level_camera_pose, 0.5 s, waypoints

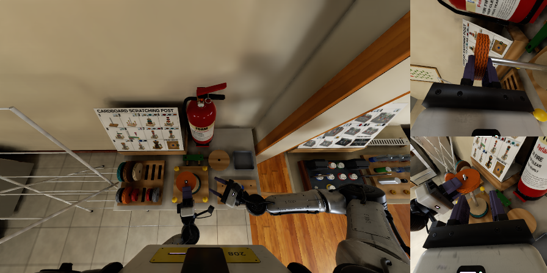R 43 630 17, -86 28 43, 44 0 90, 42. L -83 678 1, -12 -1 99, 0 100 1, 17. Base. Head 0 69. Camera 913, 0 93 36, 100 0 0
R511658254414528543544500590042 L479669250488499599500600501017 B500500500 E500500

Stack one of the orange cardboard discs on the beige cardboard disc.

L479695250488500599500600500012
